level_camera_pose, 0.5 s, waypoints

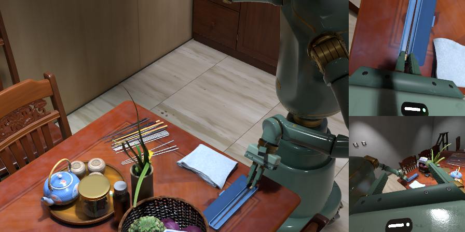R 161 806 1699, 14 7 -99, -98 -11 -14, 110. L 282 1280 1192, -34 85 -41, -76 1 64, 12. Camera 1317, 1 64 77, 100 -1 0
R540701675514507401402489486110 L571820548466585459424501564012

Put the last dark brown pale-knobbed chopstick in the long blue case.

L560809561464584459426501568012
